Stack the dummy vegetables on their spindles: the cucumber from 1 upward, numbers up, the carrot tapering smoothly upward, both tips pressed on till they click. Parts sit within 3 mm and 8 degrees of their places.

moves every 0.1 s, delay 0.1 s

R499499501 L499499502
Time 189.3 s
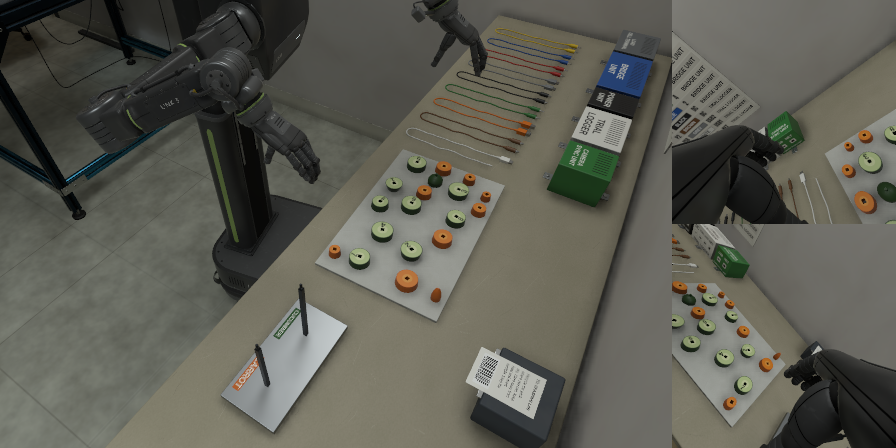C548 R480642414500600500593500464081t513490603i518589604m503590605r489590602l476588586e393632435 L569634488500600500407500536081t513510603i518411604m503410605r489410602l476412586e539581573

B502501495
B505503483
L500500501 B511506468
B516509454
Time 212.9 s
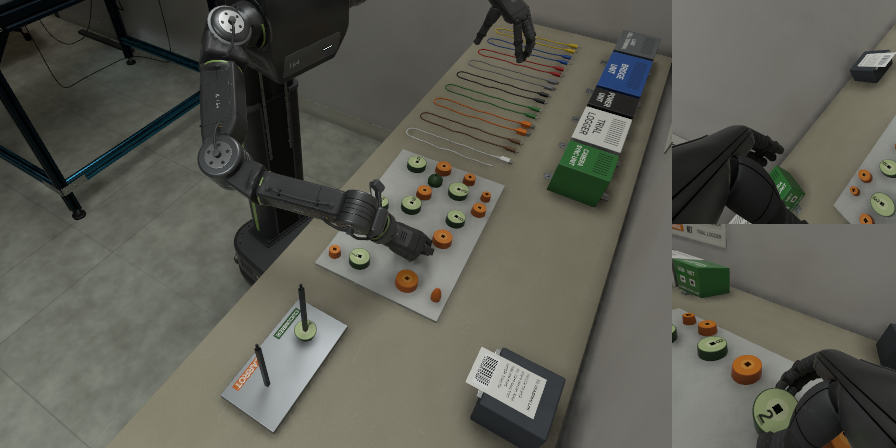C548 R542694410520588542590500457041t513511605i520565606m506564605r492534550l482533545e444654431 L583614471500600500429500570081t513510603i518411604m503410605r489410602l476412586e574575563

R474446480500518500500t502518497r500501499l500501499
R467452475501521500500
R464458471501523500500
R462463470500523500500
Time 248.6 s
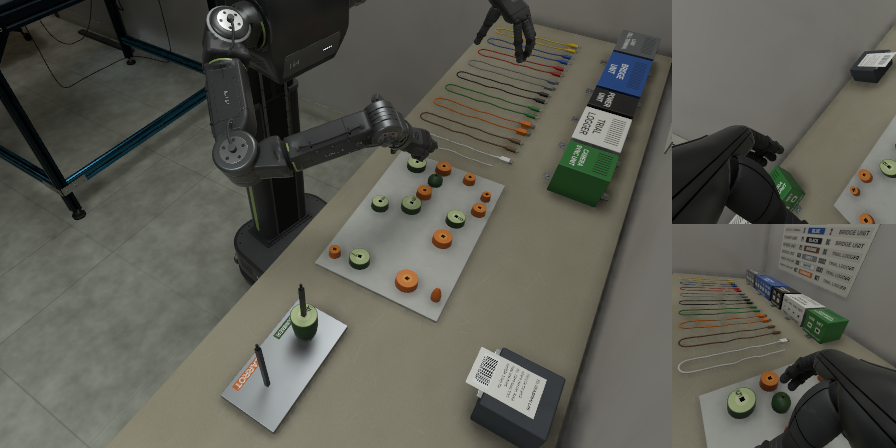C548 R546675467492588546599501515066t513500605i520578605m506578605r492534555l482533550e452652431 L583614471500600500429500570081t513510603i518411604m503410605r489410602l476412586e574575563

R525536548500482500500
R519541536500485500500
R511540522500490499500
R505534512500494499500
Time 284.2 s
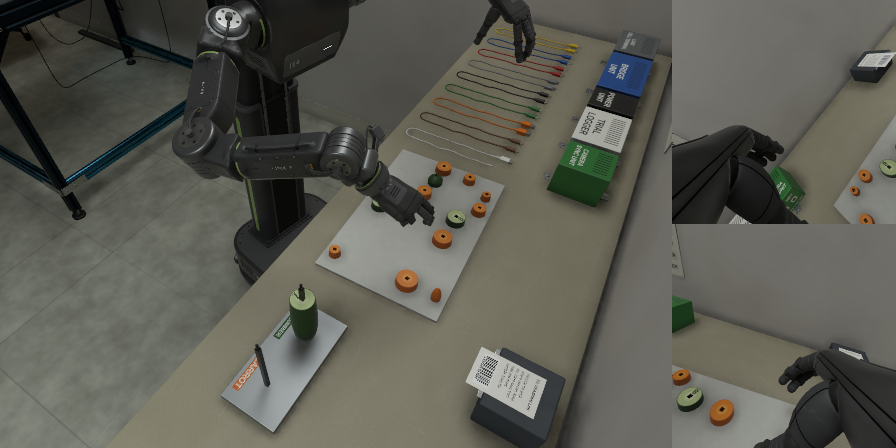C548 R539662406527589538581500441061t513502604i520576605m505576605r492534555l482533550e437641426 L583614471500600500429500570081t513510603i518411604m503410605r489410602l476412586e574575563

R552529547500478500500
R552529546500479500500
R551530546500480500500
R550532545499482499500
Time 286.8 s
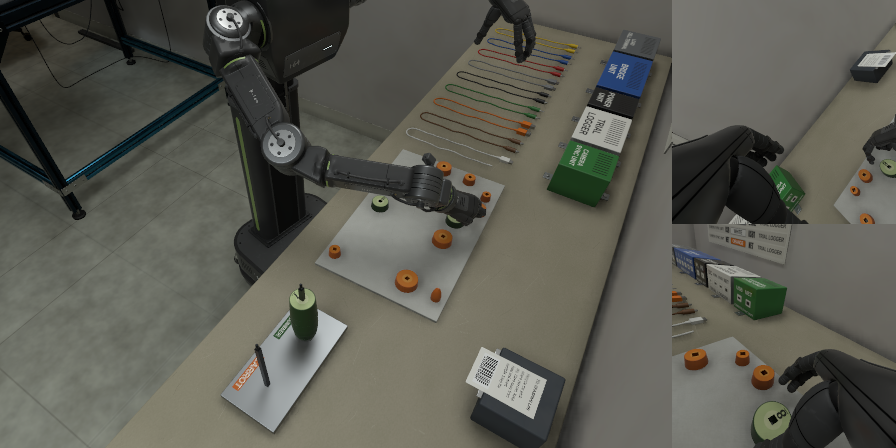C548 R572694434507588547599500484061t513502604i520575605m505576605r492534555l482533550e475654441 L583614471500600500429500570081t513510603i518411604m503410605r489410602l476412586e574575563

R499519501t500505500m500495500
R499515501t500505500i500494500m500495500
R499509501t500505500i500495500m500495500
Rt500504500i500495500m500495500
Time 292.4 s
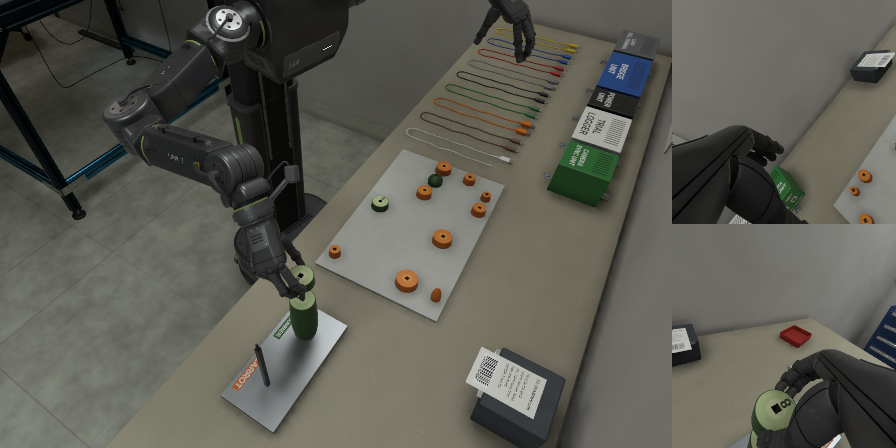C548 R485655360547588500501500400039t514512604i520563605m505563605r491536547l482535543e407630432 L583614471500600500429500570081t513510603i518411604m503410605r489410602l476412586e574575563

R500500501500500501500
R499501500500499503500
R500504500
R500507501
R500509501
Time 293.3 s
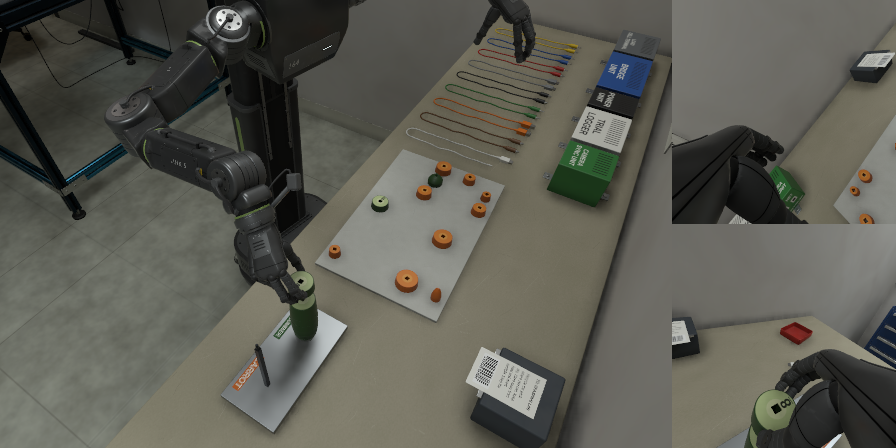C548 R485659359544590501502500400039t514512604i520563605m505563605r491536547l482535543e407631431 L583614470500600500429500570081t513510603i518411604m503410605r489410602l476412586e574575563

R500519501
R500517502
R500514502
hold
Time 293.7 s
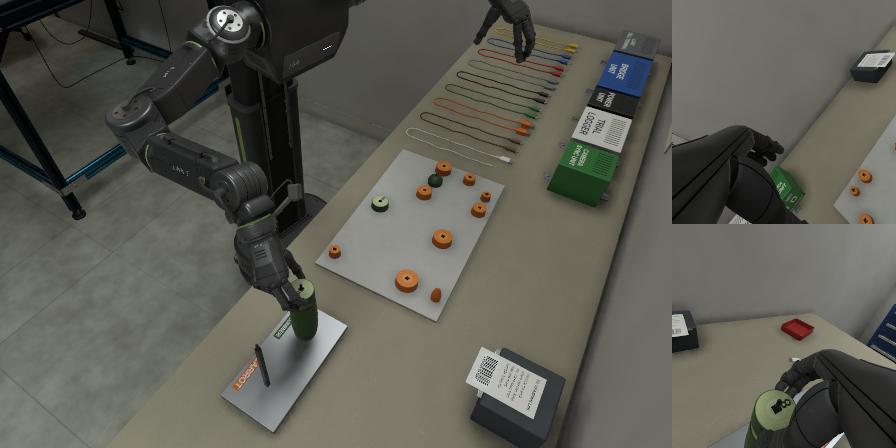C548 R485665359544590501502500400039t514512604i520563605m505563605r491536547l482535543e407632432 L583614470500600500429500570081t513510603i518411604m503410605r489410602l476412586e574575563

hold
hold
Rt500515498
hold
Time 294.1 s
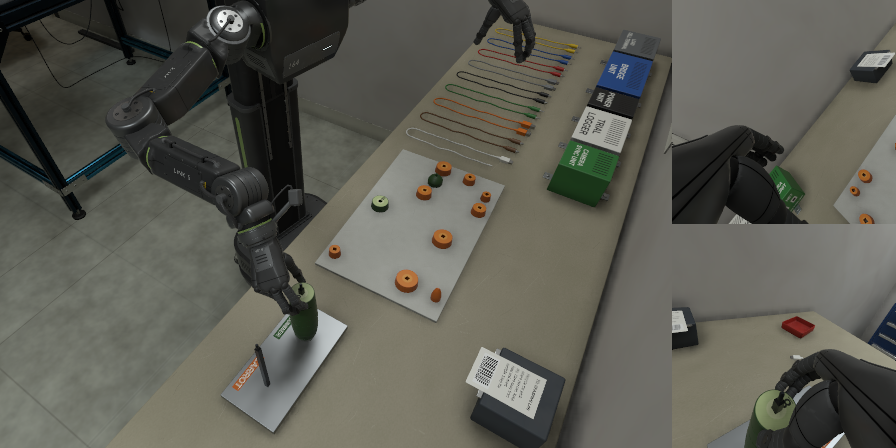C548 R485667359544590501502500400039t514512604i520563605m505563605r491536547l482535543e407633432 L583614470500600500429500570081t513510603i518411604m503410605r489410602l476412586e574575563

hold
Rt500507499i500496499m500497499
Rt501500500i500499500m500499500
Rt500499500i500501500m500501500
Rt500499500i500502500m500502500
R500499502t500498500i500502500m500502500
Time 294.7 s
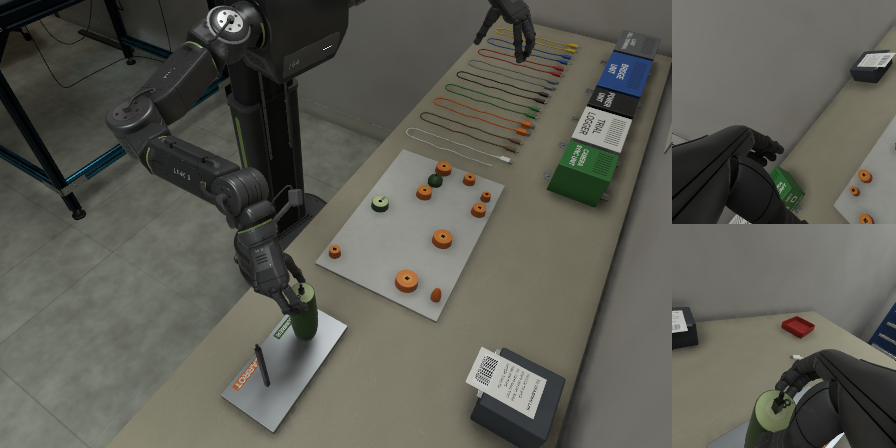C548 R485667359544590501502500400042t513510605i520565605m505565605r491536547l482535543e407633432 L583614470500600500429500570081t513510603i518411604m503410605r489410602l476412586e574575563

Rt500497500i500503500m500503500
Rt500493500i500508500m500508500r500498502l500500501
Rt500495500r500498503l500498504
Rr500498506l500499503
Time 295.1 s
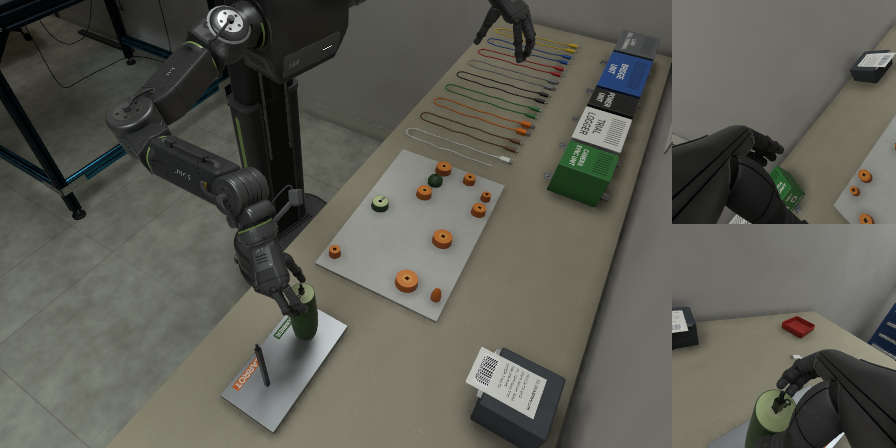C548 R485667360544590501502500400052t513506605i520571605m505571605r491535548l482535544e407633432 L583614471500600500429500570081t513510603i518411604m503410605r489410602l476412586e574575563

hold
R500494501l501499503
R500485501r500500502
R501472502r500500502
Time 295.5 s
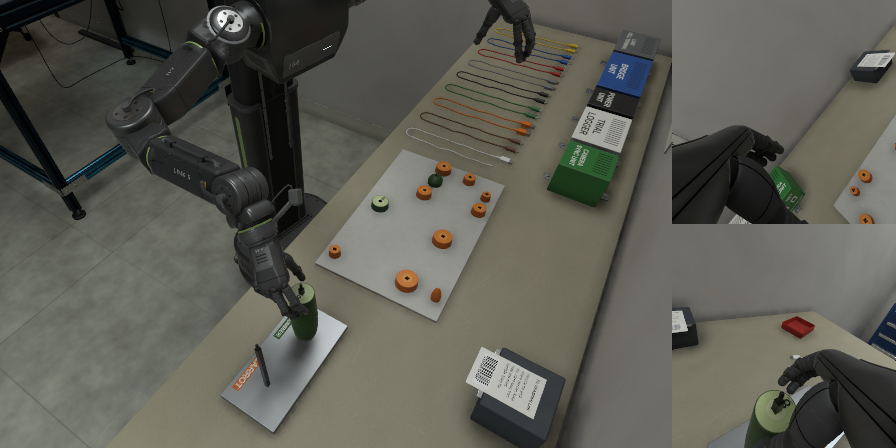C548 R485666359544590501502500400057t513504605i520574605m505574605r491534553l482533548e407633432 L583614470500600500429500570081t513510603i518411604m503410605r489410602l476412586e574575563

R501458504t500501500l500500501
R506457515500497500500l500500501
R515466533500491500500
R523480549500485500500
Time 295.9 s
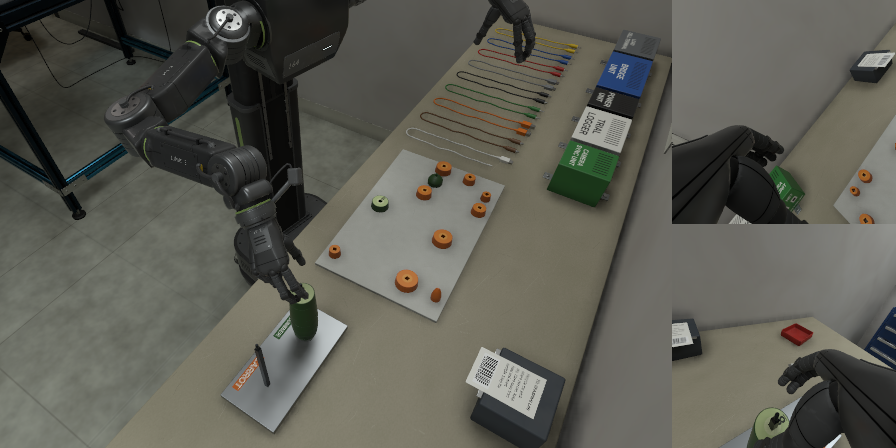C548 R486655362544590502504500400057t513505605i520574605m505574605r491534555l482533549e407631431 L583614470500600500429500570081t513510603i518411604m503410605r489410602l476412586e574575563

R528491559500480500500
R529500562501477500500
R528505561501475499500
R527509558501474499500
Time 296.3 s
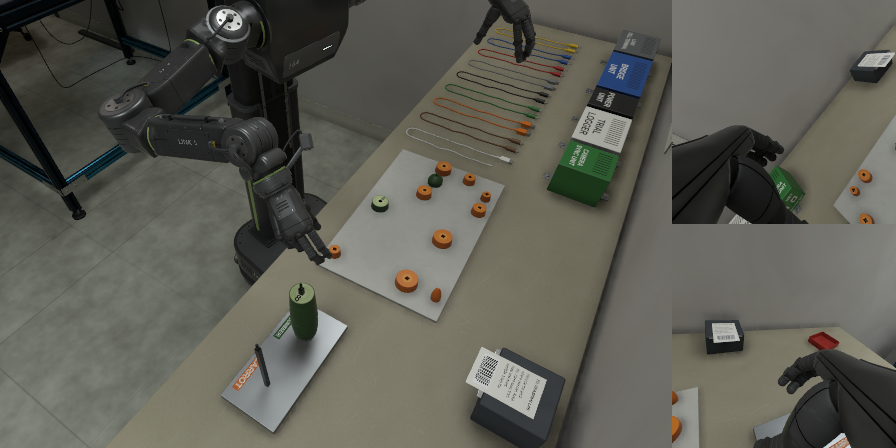C548 R495652379543590510524500403056t513505605i520574605m505574605r491534555l482532550e405629432 L583614471500600500429500570081t513510603i518411604m503410605r489410602l476412586e574575563

R526510555501474499500
R525513553501474500500
R525514551501474500500
R524516550501474499500e508506497
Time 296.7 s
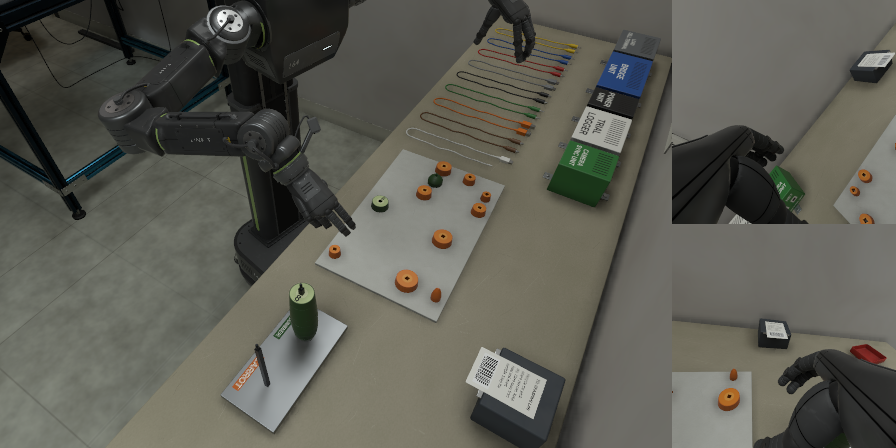C548 R503656396539590522550500413056t513505605i520574605m505574605r491534555l482532550e404630433 L583614471500600500429500570081t513510603i518411604m503410605r489410602l476412586e574575563

R524517549501474499500
R523519548501475499500
R523521547501475499500
R523523547501475499500
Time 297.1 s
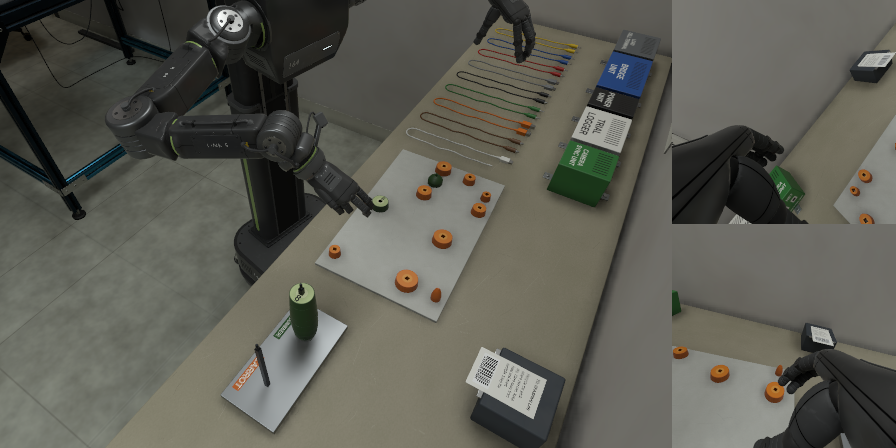C548 R511661411531589533572500431056t513505605i520574605m505574605r491534555l482532550e407633432 L583614471500600500429500570081t513510603i518411604m503410605r489410602l476412586e574575563

R523524547501475500500
R523525548501475500500
R524526550501475500500
R524529552500475499500
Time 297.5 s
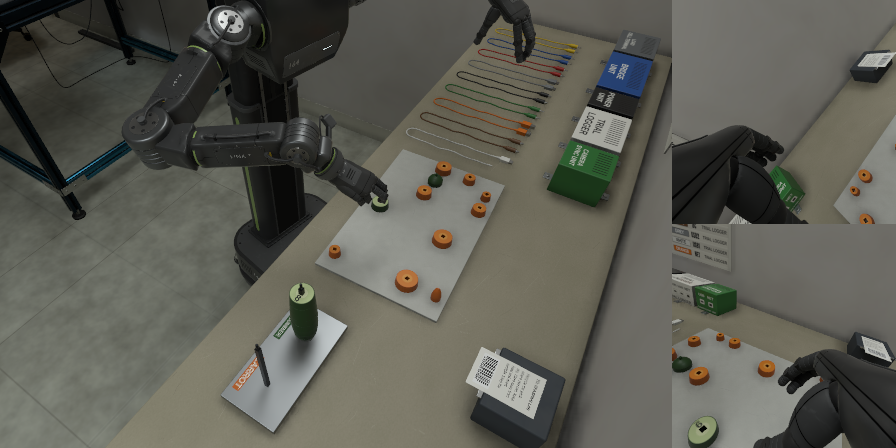C548 R518669426521589541588501453056t513505605i520574605m505574605r491534555l482532550e413638431 L583614471500600500429500570081t513510603i518411604m503410605r489410602l476412586e574575563

R525532553500475499500
R523539548500476499500
R519544539501479499500
R513545528501484500500
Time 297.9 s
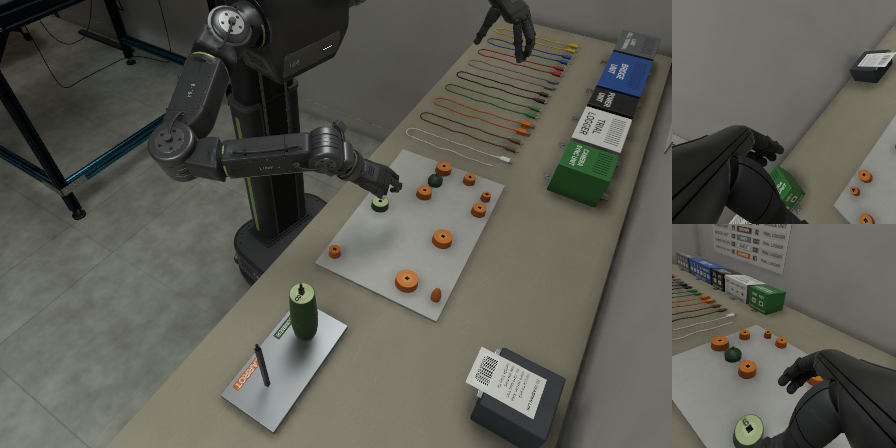C548 R525680442510589545598500479056t513505605i520574605m505574605r491534555l482532550e422646430 L583614471500600500429500570081t513510603i518411604m503410605r489410602l476412586e574575563

R507539517
R502529509
Re503504501
hold
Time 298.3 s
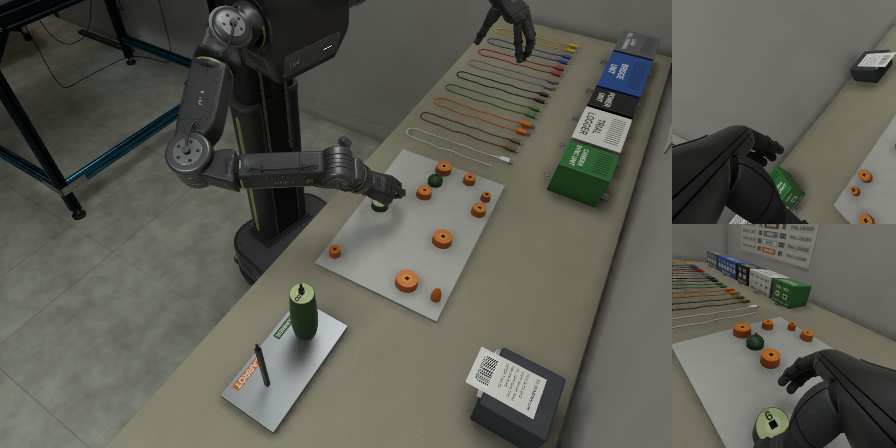C548 R528692447505588547599500489056t513505605i520574605m505574605r491534555l482532550e428653432 L583614471500600500429500570081t513510603i518411604m503410605r489410602l476412586e574575563

R500502501
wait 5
R499499500
hold
R499500500
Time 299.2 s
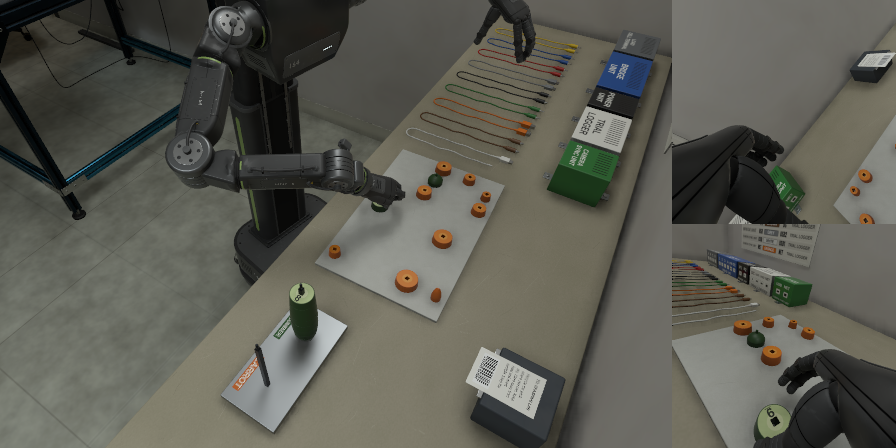C548 R528694447505588547599500489056t513505605i520574605m505574605r491534555l482532550e428653432 L583614471500600500429500570081t513510603i518411604m503410605r489410602l476412586e574576563

hold
hold
hold
R499508501t500503500i500497500m500497500
R499516501t500505500i500495500m500495500
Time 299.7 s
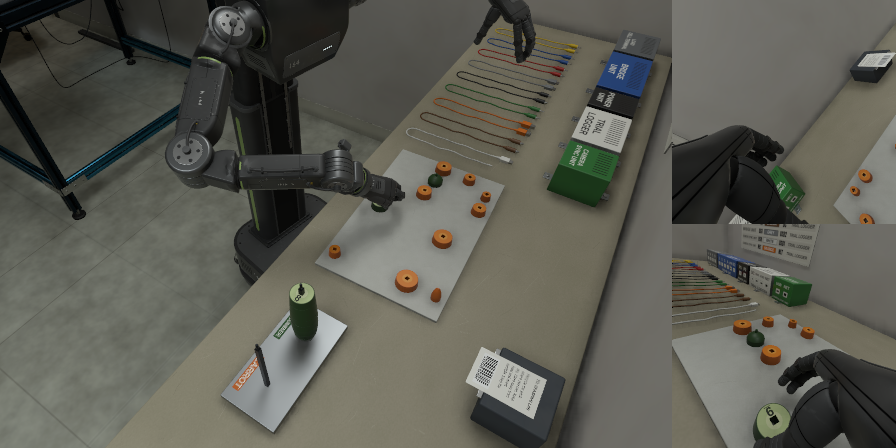C548 R528694447505588547599500489056t513505605i520574605m505574605r491534555l482532550e428653432 L583614471500600500429500570081t513510603i518411604m503410605r489410602l476412586e574576563

R499518501i500494500m500495500
R500516501t499505500i500495500m500495500
R500510501t499504500i500495500m500495500
Rt500504500i500495500m500495500
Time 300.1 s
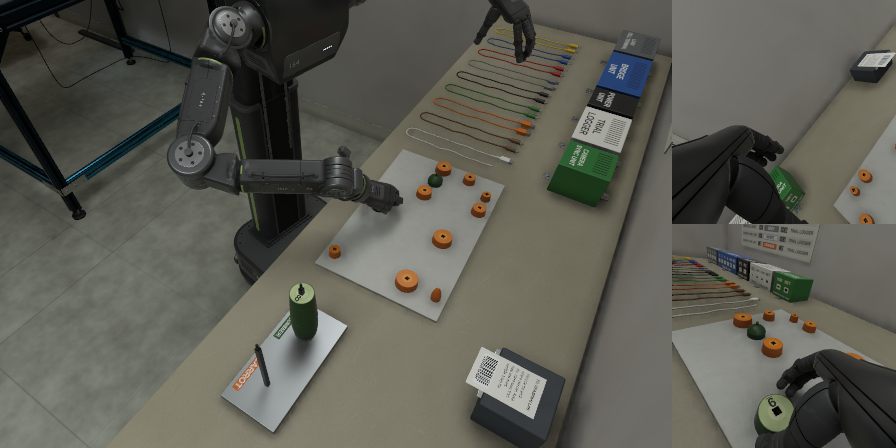C548 R528699447505588547599500489046t513510605i520568605m505568605r491534555l482532550e428655433 L583614471500600500429500570081t513510603i518411604m503410605r489410602l476412586e574576563

Rt500504500i500495500m500495500
Rt500504500i500495500m500495500
Rt500499500i500495500m500499500
Rt500505499i499499500m500498499
